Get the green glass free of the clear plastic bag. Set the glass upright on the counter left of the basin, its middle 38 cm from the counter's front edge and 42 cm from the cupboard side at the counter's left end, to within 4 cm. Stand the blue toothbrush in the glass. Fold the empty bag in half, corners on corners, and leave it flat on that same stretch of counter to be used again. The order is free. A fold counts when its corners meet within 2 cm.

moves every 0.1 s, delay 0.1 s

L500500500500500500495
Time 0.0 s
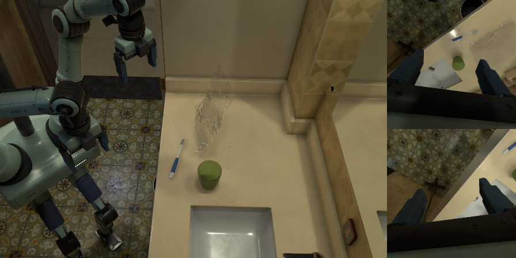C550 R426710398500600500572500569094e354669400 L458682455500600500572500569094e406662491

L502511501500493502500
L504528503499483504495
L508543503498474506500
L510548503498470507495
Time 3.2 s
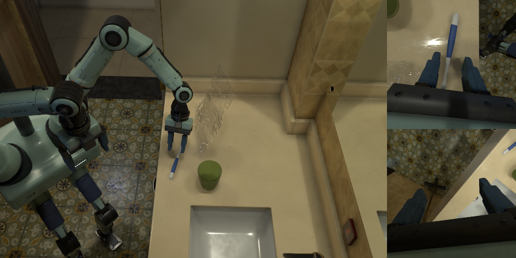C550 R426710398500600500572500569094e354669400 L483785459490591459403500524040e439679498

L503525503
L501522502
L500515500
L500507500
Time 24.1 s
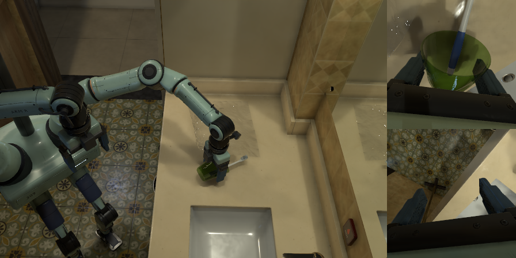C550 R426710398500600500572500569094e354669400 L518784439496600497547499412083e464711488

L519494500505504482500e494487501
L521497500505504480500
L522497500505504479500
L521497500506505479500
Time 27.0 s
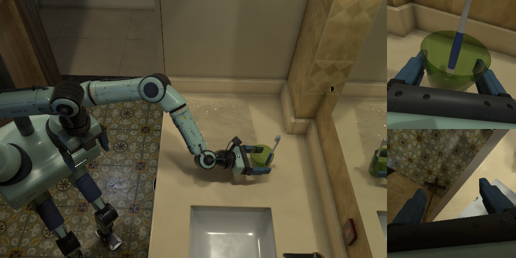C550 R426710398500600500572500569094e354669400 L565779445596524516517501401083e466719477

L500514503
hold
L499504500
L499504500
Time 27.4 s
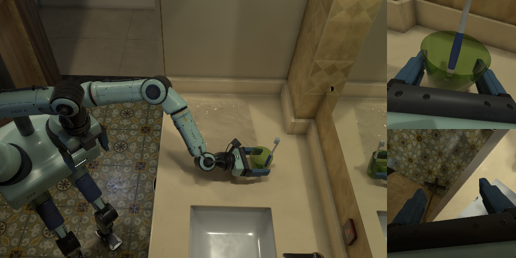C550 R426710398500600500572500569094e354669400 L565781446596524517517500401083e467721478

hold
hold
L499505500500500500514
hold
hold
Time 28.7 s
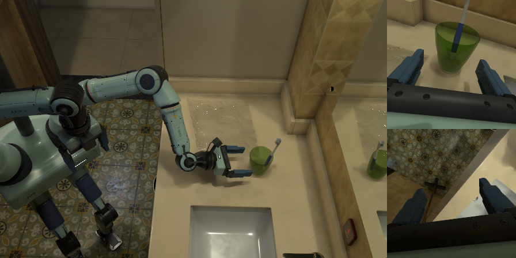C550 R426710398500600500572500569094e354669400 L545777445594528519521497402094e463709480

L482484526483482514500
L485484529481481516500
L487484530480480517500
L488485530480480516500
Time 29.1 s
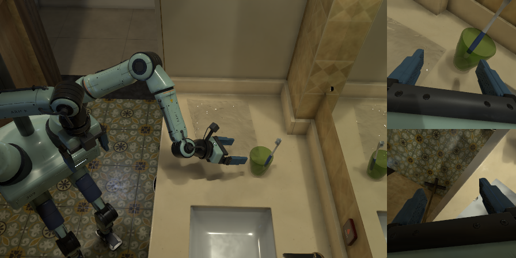C550 R426710398500600500572500569094e354669400 L540772454584546529540483410094e459700485

L488486530481480516500
L487490531482479516500
L488494533483478515500
L488503535485476515500e497498515
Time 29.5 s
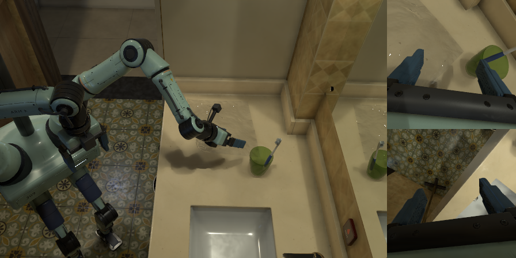C550 R426710398500600500572500569094e354669400 L536768465564568534565475429094e452691490

L489511537488475514500
L489519540490473514500
L489522542491472514500
L488524543491472514500
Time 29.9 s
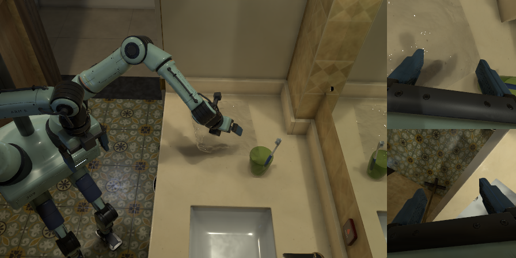C550 R426710398500600500572500569094e354669400 L532772478540583539588478457094e452692495

L488524542492472514500
L489524541492472514500
L490524539492473514500
L493519532493478511500
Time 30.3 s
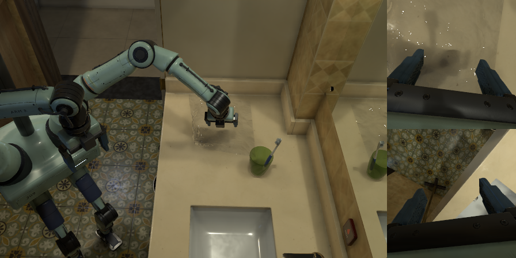C550 R426710398500600500572500569094e353669400 L527780493511592539599492492094e457699499

L496511519496487507500
hold
hold
hold
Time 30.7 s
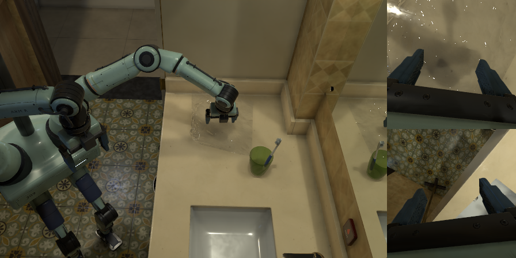C550 R426710398500600500572500569094e354669400 L526784499497594534600501507094e460706502

hold
hold
L501501501500501499500
L503507508500506500500
L506514515500511500500
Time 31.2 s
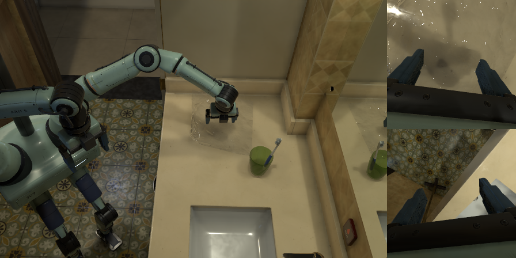C550 R426710398500600500572500569094e354669400 L526785500498594535600500505094e460706502

L507518519500514500500e500507514
L507518517500513500500
L505516511500509500500
L500515503
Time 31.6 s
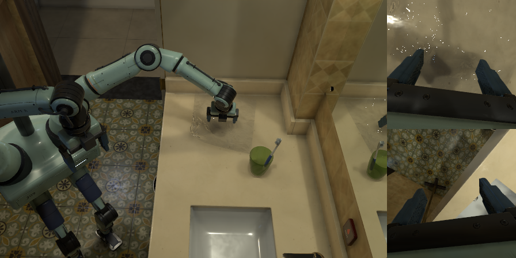C550 R426710398500600500572500569094e354669400 L529791506503594534599500490094e460709506

L487510490500500500500
L474504477500498500500
L466500467
L462499464500498500500
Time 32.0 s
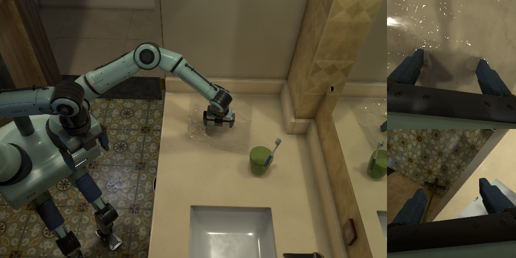C550 R426710398500600500572500569094e354669400 L523793501503594534600500490094e459707506

L461500464500497500500
L461501464500497500500e491482492
L461502464500497500500
L461503465
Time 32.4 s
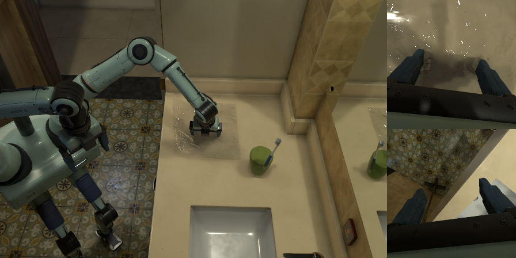C550 R426710398500600500572500569094e354669400 L510793488503594535600500493094e455698502

L461502465500498500500
L460502465500497501500
L460503464
L462500467499497500500e496493490
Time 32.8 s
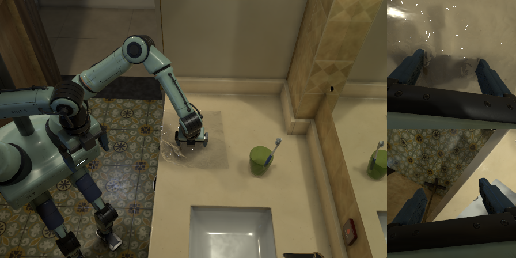C550 R426710398500600500572500569094e354669400 L496793475501594535600500496094e453694498

L474483476495498500500
L486466484491498501490
L488464481488496503480
L480476469487493506466
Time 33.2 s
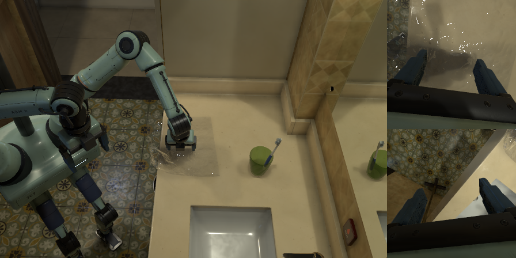C550 R426710398500600500572500569094e354669400 L486785466500596527600500499074e446685496

L471492457486490509500
L467499450486489510476
L465504446486488510500e508508498
L465506446486489509493e511511498
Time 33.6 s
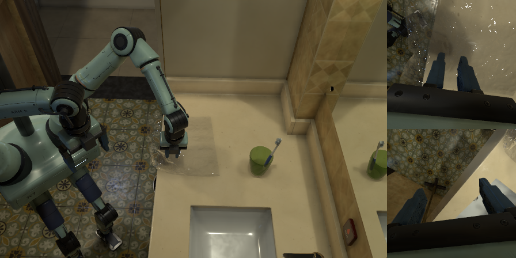C550 R426710398500600500572500569094e354669400 L477783452488599512599510509026e445684496

L472512458489491508500
L481519472492494506500
L491526487496496503500
L497529495498498500509
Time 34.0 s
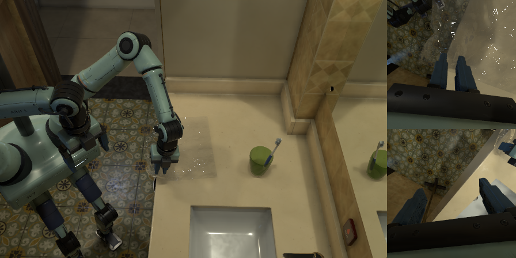C550 R426710398500600500572500569094e354669400 L467789437479598497596521518018e451690494

L498521498500500495500
L497512499501500490517
L495505499502500486500
L494506501503500484515
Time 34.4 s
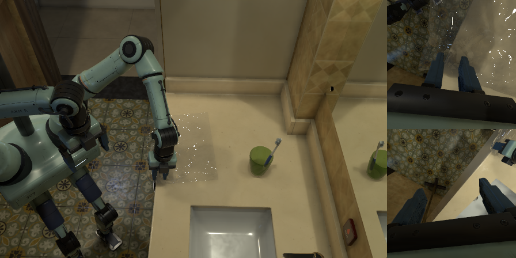C550 R426710398500600500572500569094e354669400 L467794437489599498598511519035e450689492

L494506501504500484500
L494507501504500484509
L494506501503500484500
L494506501503500485511
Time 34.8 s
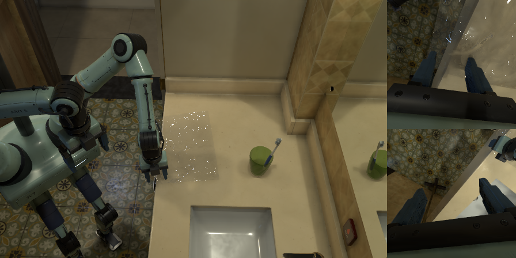C550 R426710398500600500572500569094e354669400 L465795436507600502598493519053e447685488

L494505501503500486500
L494505500503500488511
L493506500502500490500
L493505499502500491500
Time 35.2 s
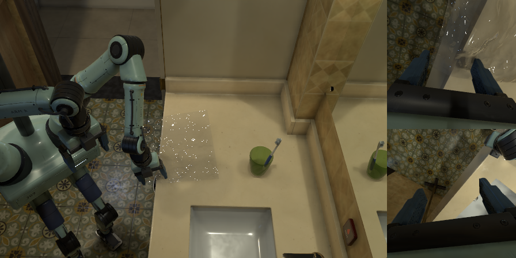C550 R426710398500600500572500569094e354669400 L463797437524597505595476518075e445683483

L495504500501500494500
L497501500500500498496
L500489501499500504500
L501476500499500509495
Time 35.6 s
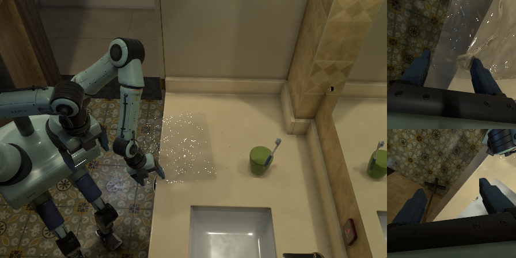C550 R426710398500600500572500569094e354669400 L461797436529595506594470518071e445683481

L503466500498500512500
L502462499498500513497
L502462499498500513500
L501464498498500512500
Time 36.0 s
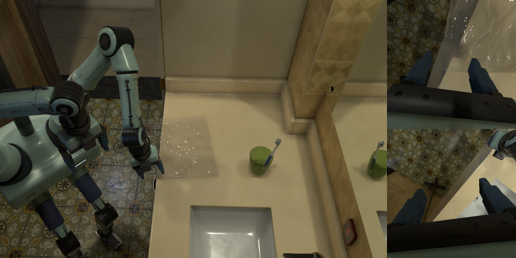C550 R426710398500600500572500569094e354669400 L462786436517598504597483519065e438677485

L500475498498500508500
hold
hold
hold
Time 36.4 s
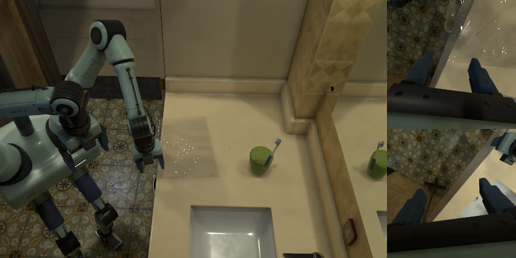C550 R426710398500600500572500569094e354669400 L462778436508600502598492519065e432673488

L514502521503500502507
L527505542507501504514
L537507559509501505500
L538508561509501505521
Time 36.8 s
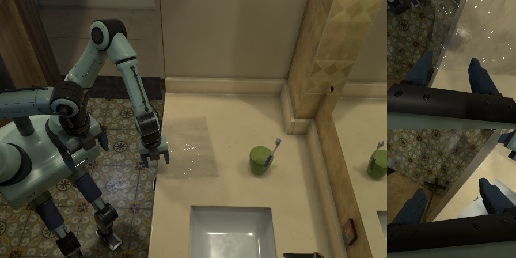C550 R426710398500600500572500569094e354669400 L467779445505600507598494518065e432673489

L540508560509500504500e514511513
L541507559510500504528
L541505559510500504500
L539504556510501504500
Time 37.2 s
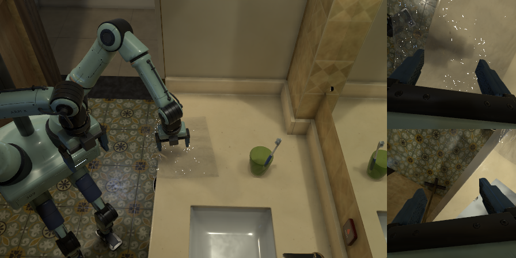C550 R426710398500600500572500569094e353669400 L482781466499598518599497517093e436676493

L529511541508501503500
R500502500500499499497 L517521525507501502500
R502510501500496496507 L507529510506500501500
R503520501500491493497 L501530502506499501500
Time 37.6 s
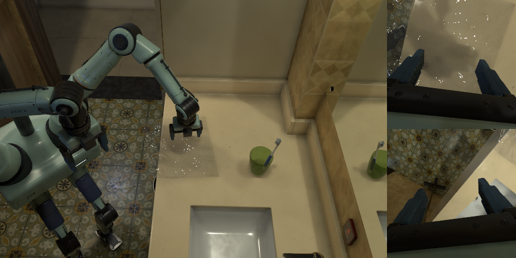C550 R426711398501600500572499569091e353669400 L491786480496596527599500516093e443683496

R503527502499488490500 L497521495504492501500
R503529502499487489497 L495511490503485501500
R503529502499487488500 L494503487503479500500
R503529502500487488496 L494501485503477500500
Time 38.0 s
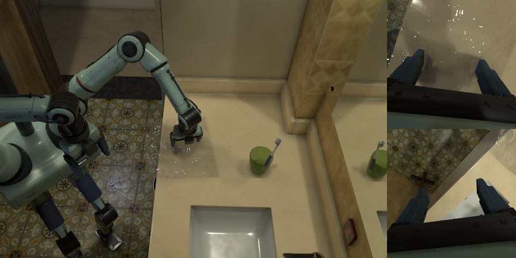C550 R428721399514599500559491580085e345667398 L490793478490594531595500530093e451690494

R503528503500487489500 L494500485503477501500
R504528503500487489497 L495500486503477502500
R504527504499487489500 L494500486503478502500e510512496
R503527504499488488497 L494500486504478503500
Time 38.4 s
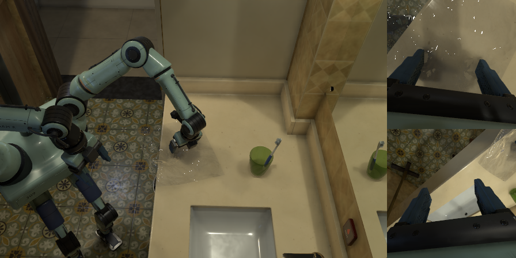C550 R429730400526597503546485588078e340667396 L488793473480593531585500553093e453692492

R502528503500488488500 L494500486504478504500
R502529502500487489497 L494500486504478504500
R503529502500487489500 L495500486504478504500
R503528503499487489497 L495500486504478504500
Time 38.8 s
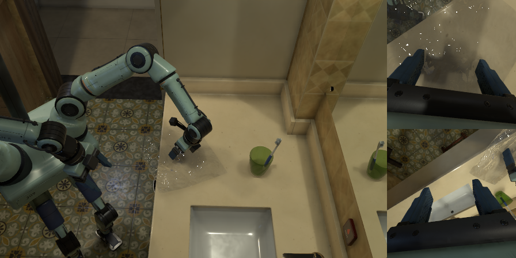C550 R430742401540591508527480594072e335666395 L486793467467590528565500576093e457698490

R504528504499487489500 L495500487504478505500
R504529504500487489497 L494499487503478506500
R503529504500487489500 L494499486503479507500
R502529504500487489496 L495499485503479507500
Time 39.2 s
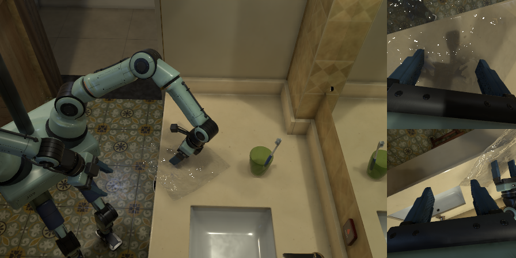C550 R431751403549586514511478597066e335667393 L484793463456587522544500590093e459701488

R501529505499487488500 L495500485503479507500
R501529505499487488497 L496499486502478507500
R501528505499487489500 L496500486501478508500
R501528505499487489497 L496499487501479508500
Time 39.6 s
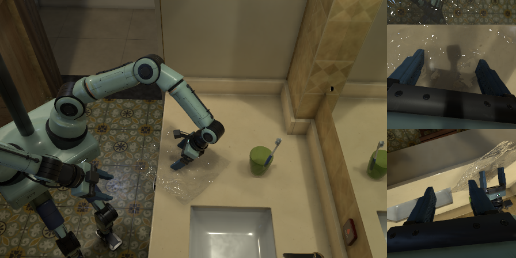C550 R432762405558578523490479597059e338671385 L482792457442581509516500599093e462707487

R501528504499487489500 L496500487500479509500
R501528504500487489497 L496500487500479509500
R502527503500487488500 L496500487499479510500
R503526503500487488497 L496499487499479509500e505512510
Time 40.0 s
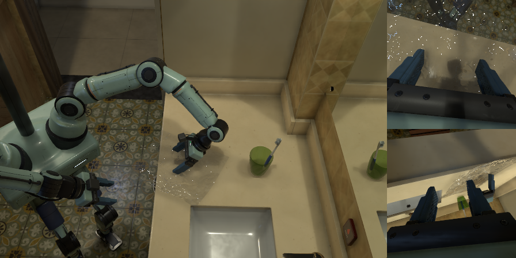C550 R432772406564570533471482594053e340684369 L481792453433574493490500600093e464711488

R503526504500487488500 L497500487498479509500
R503526505499487489496 L497500487498479509500
R502526505499487489500 L497500487496480509500
R501526504499488488497 L497500487496480509500
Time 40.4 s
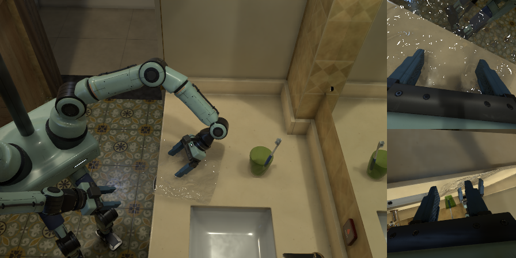C550 R433780407567562542456487589046e340697358 L480792449430567476468500595093e465713491

R499527503500488488500 L497500487495480509500
R499528503500488489497 L497500487495479509500
R499528503500487489500 L497500487494479509500
R499526503499488490500 L498500489494480509500
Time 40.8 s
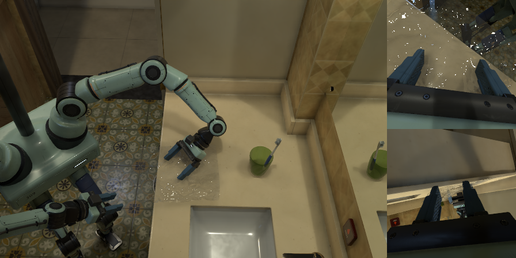C550 R433791409567551553440496580040e337723346 L479792443432556452443500582093e464715497

R499518502500491493500 L498500492496487506500
hold
R500502501500499499500
L500501500
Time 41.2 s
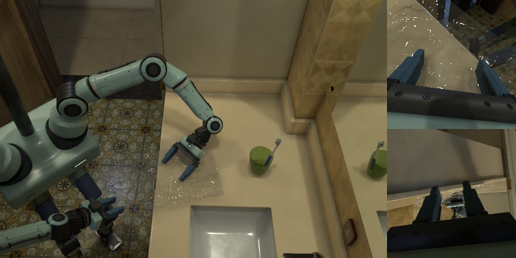C550 R433796409566547559434500575040e335734344 L478792441435550443434500575093e464715500

hold
hold
L501501499502495499500
L503502499503490498500
L504502498504486497500
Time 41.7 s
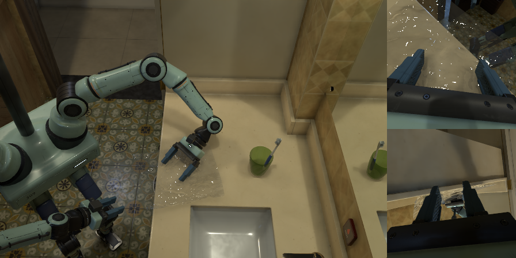C550 R433796409566547558434500575040e335734345 L479792441437551441431500573093e463713501

L505502499504486497500
L504502498505486497500
L505503499505486497500
L505503499505485497500
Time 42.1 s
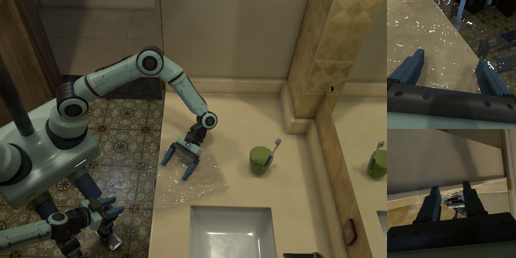C550 R433796410566547558434500575040e335734345 L480792440448555434421500562093e461709503

L505503499505485497500
L505503499505485498500
L505503499505486498500
L505503499506486498500
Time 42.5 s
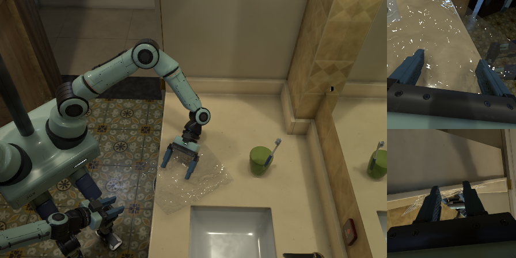C550 R433796410566547558434500575040e335734345 L482792440464560429411500545093e456702505

L505503500506486498500
L504503500506485498500
L504501500505487498500
L502491499504496499500
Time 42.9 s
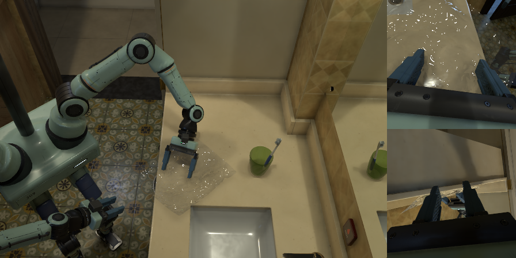C550 R433796410566547558434500575040e335734345 L483792439478565428404500529093e453696505

L500480499501506500500
L497478498498515501500
L494485500496519503500e507509499
L493493502495520504500
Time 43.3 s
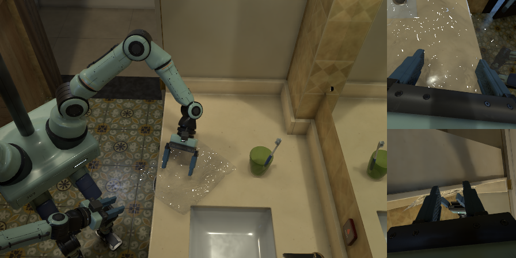C550 R433796409566547558434500575040e335734345 L483787439475566429406500533093e452694503

L493497503494520504500
L493498504494521504500
L493499504494521504500
L494498504495521504500
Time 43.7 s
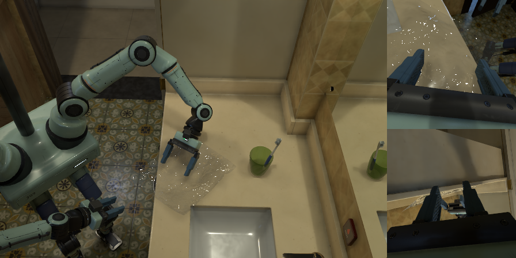C550 R433796410566547558434500575040e335734345 L480785440452559435419499559093e458703502

L495498504495519504500
L496498503496513503500
hold
hold
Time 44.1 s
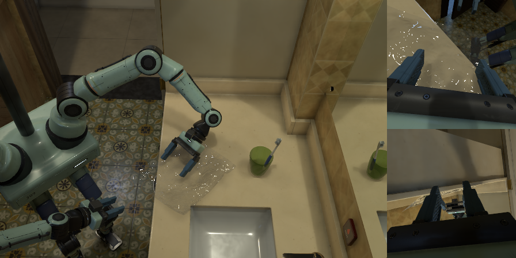C550 R433796410566547558434500575040e335734345 L479784441437553443433499574093e461708500

hold
hold
hold
hold
L509496499507499493485
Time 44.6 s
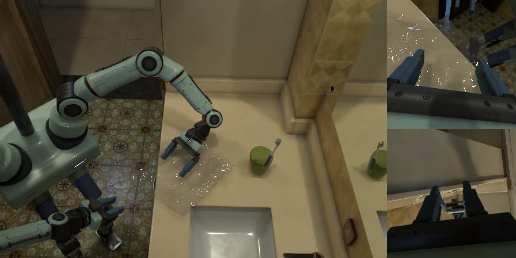C550 R433796410566547558434500575040e335734345 L479784441437553443433500574093e461708500

L517492498513498486469
L524487497518497481500
L526487498518496480486
L528489499518496479500
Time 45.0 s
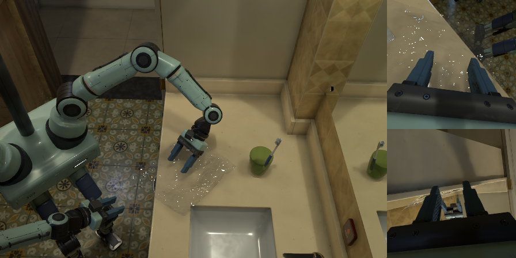C550 R433796409566547558434500575040e335734345 L484781441448570452431499572049e458702497

L529493499517496478491
L530498499515497477500
L532503499514497477492
L534506498513497476500
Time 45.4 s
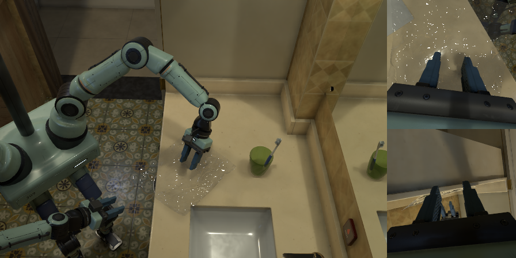C550 R433796409566547558434500575040e335734345 L496779441475591468428505569031e452691490

L535507497512497476491
L533508497511497475500
L529510498511498477500
L522514499508499482500
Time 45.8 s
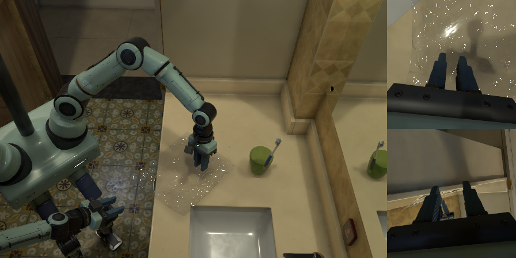C550 R433796410566547558434500575040e335734345 L508783440504598481428516568022e450688485

L515520499505499489500e505506492
L509528500503499494500e510512495
L505531499502499498508
L504523498502500500500
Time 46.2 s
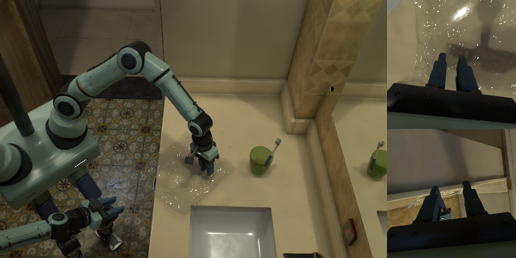C550 R433796410566547558434500575040e335734345 L512790440514598487430520568022e452690483

L504511496502500502510
L504503495503500503500
L503503496503500504510
L505502495503500504500
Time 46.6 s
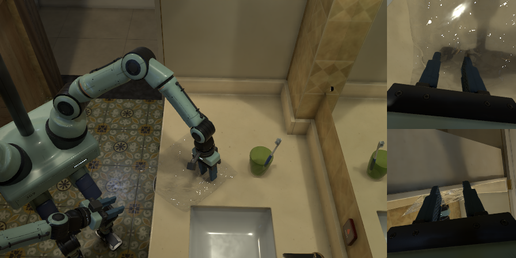C550 R433796410566547558434500575040e335734345 L514793438511599490429515569048e455695480

L505503496504500504510
L505503495503500503500
L504503496503500503511
L505502495502500502500
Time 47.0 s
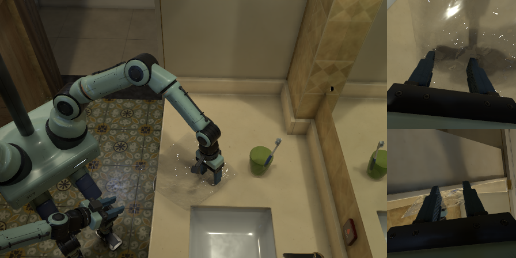C550 R433796410566547558434500575040e335734345 L516794436507600494429509569069e457699477

L505502495502500502510
L505501495
L505502495501500501511
L506501495501500501500
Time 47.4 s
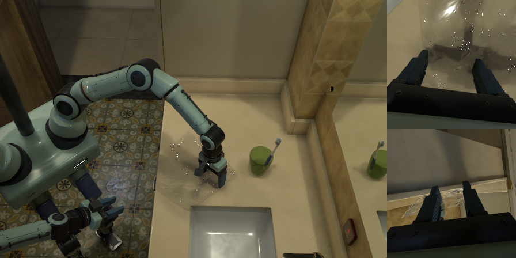C550 R433796410566547558434500575040e335734345 L517794435505600496428506569090e459702474

L505501495
L504501496
L502498498
L500484499
